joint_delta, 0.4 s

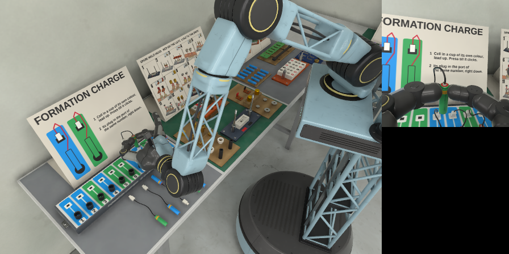R joints -44 57 14 102 80 -87 62, 675 405 198, 87 -46 -18, -45 -89 8, 6, tips 0 -17 158, 30 100 173, 0 13 160, -30 100 173. Torso joints 580. Base. Camera 245 956 915, 27 -66 -70, -92 -38 1

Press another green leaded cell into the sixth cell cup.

R404623401341584453530494t500502499i500500500m500496498r500500500 B500500500
